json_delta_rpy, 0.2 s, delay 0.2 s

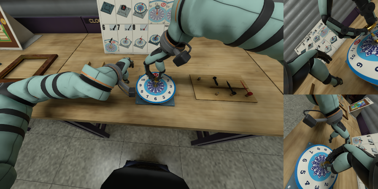R 511 -8 74, -10 -19 -98, 40 89 -21, 9, tips 14 28 104, 20 48 105, 5 50 105. L 561 102 39, 40 -5 -91, -91 13 -40, 60, tips 13 -3 104, 18 -75 105, 4 -75 105. Base. Camera 271 10 331, 54 8 -84, 10 -99 -4

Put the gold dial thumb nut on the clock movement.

{"right": {"position": {"x": 0.9, "y": -0.2, "z": 0.4}, "rotation": {"roll": -1.9, "pitch": 0.4, "yaw": -3.4}, "grip": 0.00}}
